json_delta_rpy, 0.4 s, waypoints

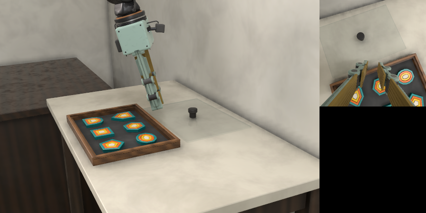R 1077 -67 83, 23 -11 -97, -46 -89 0, 32. Camera 647 -1132 459, 36 87 -33, 92 -39 -3

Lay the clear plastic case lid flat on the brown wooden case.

{"arm": {"position": {"x": 124.5, "y": 3.5, "z": -9.3}, "rotation": {"roll": 1.0, "pitch": 2.5, "yaw": 17.2}, "grip": 0.24}}
